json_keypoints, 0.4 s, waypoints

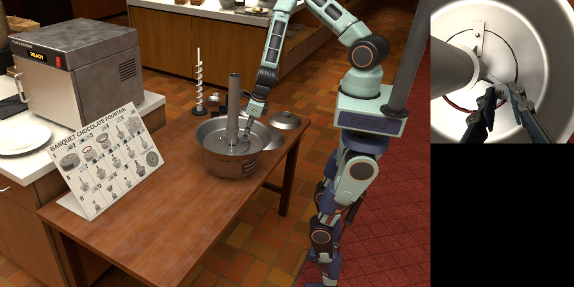R 434 63 141, 22 0 -98, 7 -100 1, 23. Base. Camera 151 1313 923, 27 -80 -54, -95 -33 1
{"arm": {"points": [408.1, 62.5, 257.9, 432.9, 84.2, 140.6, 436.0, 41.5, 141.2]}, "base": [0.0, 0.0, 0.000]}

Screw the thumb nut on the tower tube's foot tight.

{"arm": {"points": [407.7, 64.8, 257.9, 434.7, 82.7, 140.8, 433.6, 44.8, 140.9]}}
